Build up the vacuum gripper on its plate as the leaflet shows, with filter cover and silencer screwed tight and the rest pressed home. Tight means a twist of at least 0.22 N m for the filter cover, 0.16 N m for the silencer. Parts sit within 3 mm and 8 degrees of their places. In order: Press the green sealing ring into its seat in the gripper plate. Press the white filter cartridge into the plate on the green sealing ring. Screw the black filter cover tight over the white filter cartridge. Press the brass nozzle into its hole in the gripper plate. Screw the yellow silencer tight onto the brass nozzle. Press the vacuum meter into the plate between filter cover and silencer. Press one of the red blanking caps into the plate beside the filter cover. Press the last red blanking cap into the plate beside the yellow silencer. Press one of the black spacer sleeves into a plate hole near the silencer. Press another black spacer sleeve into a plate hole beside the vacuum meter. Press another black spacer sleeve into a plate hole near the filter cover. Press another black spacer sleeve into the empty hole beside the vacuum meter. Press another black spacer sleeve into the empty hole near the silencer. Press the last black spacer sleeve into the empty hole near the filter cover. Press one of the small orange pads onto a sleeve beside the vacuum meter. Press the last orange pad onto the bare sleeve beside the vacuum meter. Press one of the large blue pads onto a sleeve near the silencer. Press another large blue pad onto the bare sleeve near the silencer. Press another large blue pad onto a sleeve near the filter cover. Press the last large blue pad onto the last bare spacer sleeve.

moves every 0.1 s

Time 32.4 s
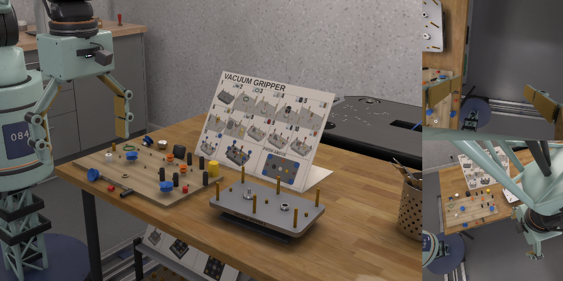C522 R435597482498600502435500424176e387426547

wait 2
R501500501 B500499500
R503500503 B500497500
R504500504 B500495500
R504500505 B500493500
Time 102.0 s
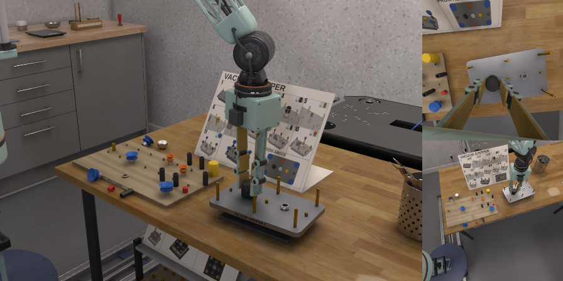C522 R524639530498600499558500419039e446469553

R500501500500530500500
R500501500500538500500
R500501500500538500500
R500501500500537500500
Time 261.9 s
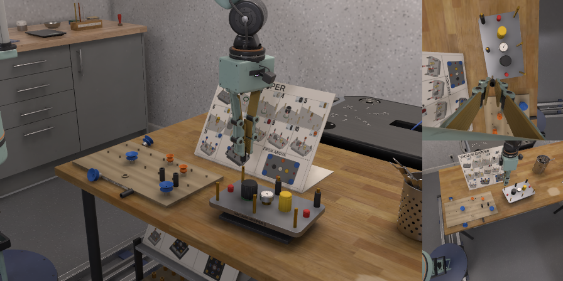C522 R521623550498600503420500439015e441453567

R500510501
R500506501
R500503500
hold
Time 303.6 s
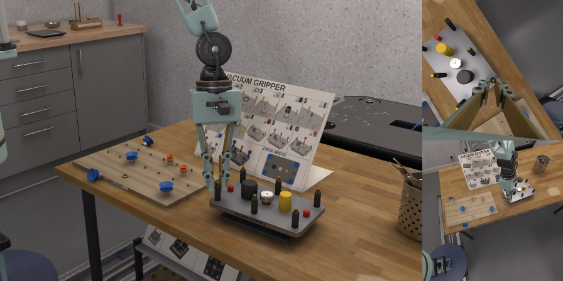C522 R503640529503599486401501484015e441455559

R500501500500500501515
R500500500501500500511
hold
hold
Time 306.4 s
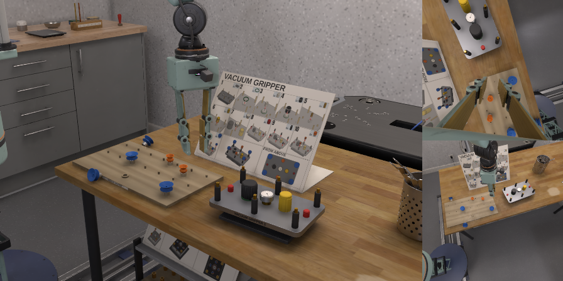C522 R486626562501600497409500458036e432436575

R480511541505492502500
R483516536504496502500
R485521530503498501505
R490525520
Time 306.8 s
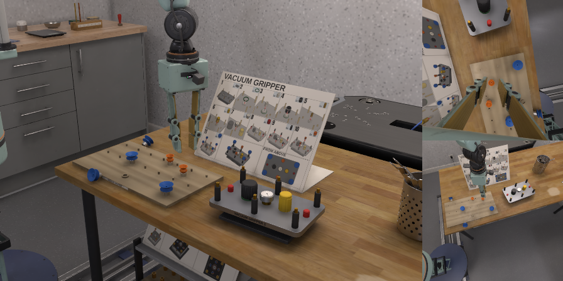C522 R479632577500600501413500451036e434437583

R493527511502500501500
R498526504502500501496
R499525501
R500522500
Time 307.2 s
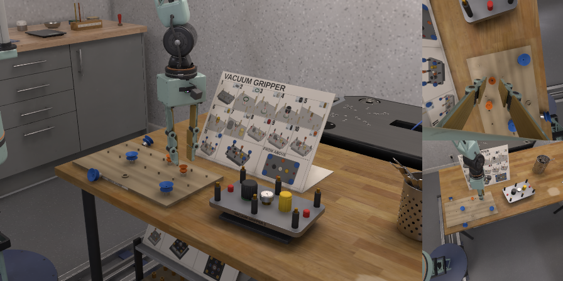C522 R477643580498600502413499450037e440446584

R500518500
R501514500
R500510500
R500508500
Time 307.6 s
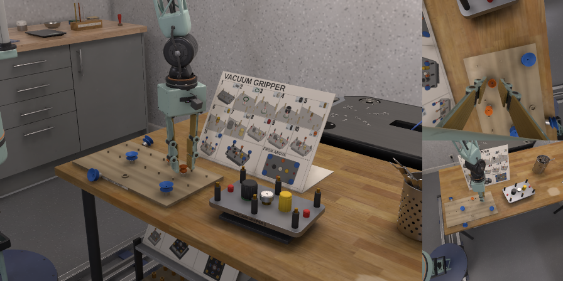C522 R477649580498600503413500451037e443451583

R500505500
hold
hold
hold
R500500500500500500478
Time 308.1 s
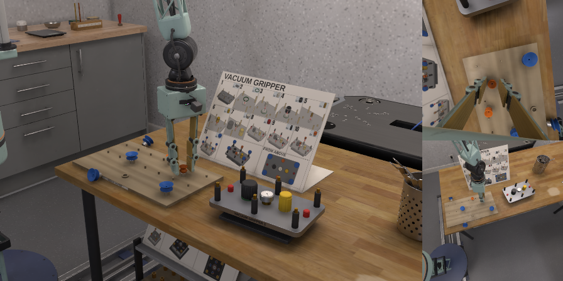C522 R477650580498600503413500451037e444452583

hold
hold
hold
hold
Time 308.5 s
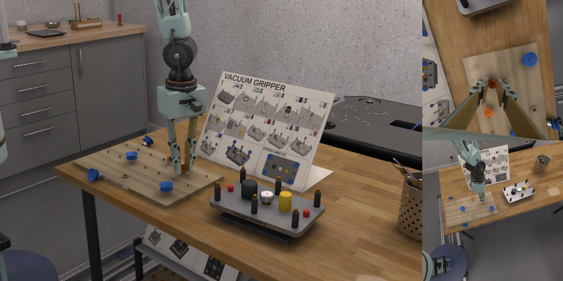C522 R477650580498600503413500451024e444452583

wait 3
R500499500
R500496500
R500491501
R500487501
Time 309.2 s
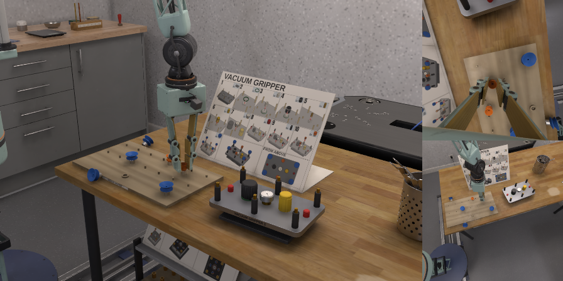C522 R477648580499600503413500451024e443451583

R500481500
R501476499
R503469497
R507466495
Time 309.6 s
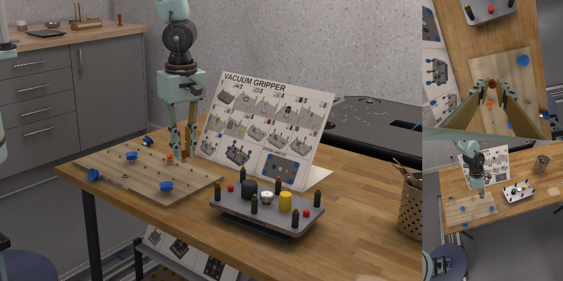C522 R478639580499600502413501451024e438443584

R515464490
R521463485
R527465480500499501500
R531470478500498500500
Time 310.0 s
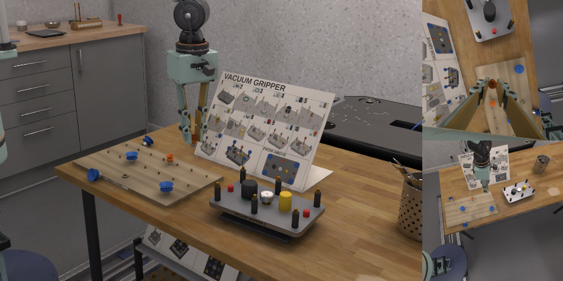C522 R487622573498600503414500450024e432434581

R536479475
R539488472499498500500
R542495470
R544499469499498499500
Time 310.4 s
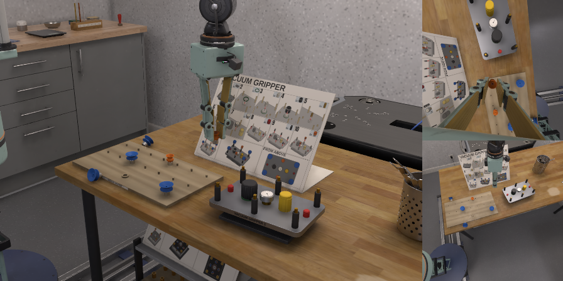C522 R504617562496600503415498448024e433437575

R544501469499498498500
R545501468499498497500
R544501468499498497500
R543501468
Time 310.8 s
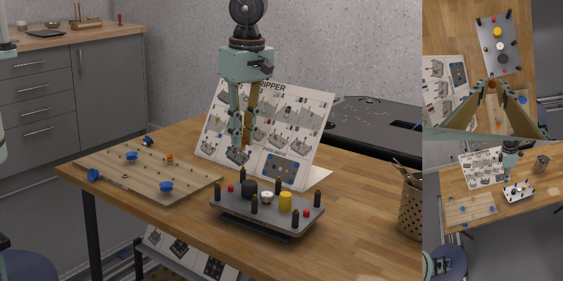C522 R522617549497600503416499445024e439449568

R542503470499498498500
R540505471
R536509474
R531512478
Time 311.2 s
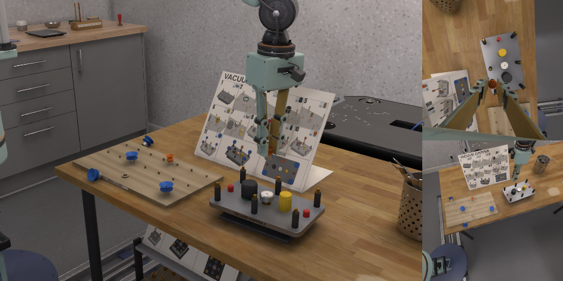C522 R538618538496600503417498444024e445463561

R523514484
R515516489
R507517495
R503515499
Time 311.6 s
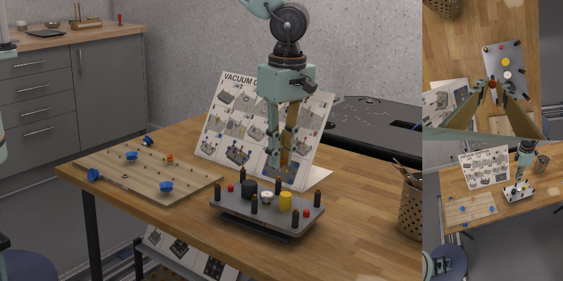C522 R543624534497600502417499444024e449473559

R500511501
R500507501
R500503500
hold
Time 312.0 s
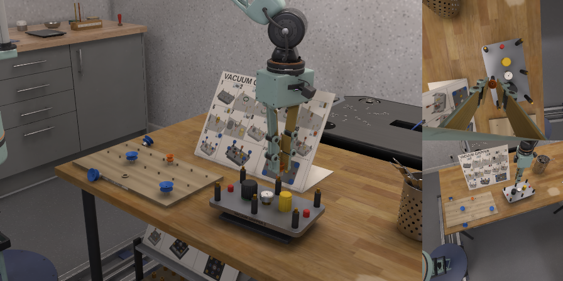C522 R543627534498600502417500444024e449475559

hold
R500500500
hold
R500501500500499501500
R500501500499500502500
R500502500499500503500
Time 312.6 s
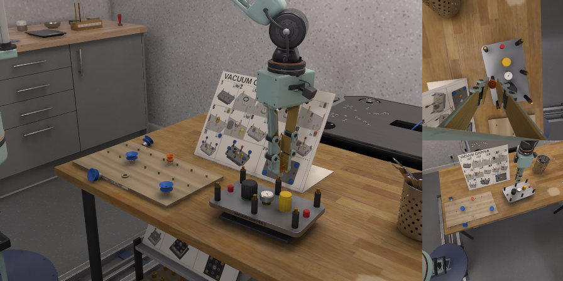C522 R543627534497600502417499444024e450476559

R500502500
R500503500499500501500
R500504500
R500504500
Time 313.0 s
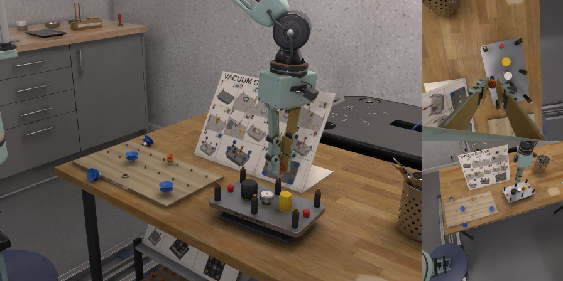C522 R543628534495600500417496444024e451478560

R500504500
R500503500
R500503500
R500503501
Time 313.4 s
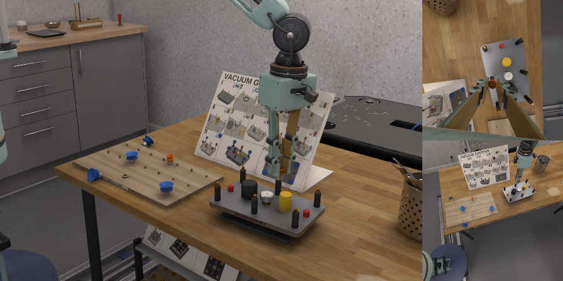C522 R543630534495600500417496444024e451479560

R500503501
R500503500
R500503500
R500502500
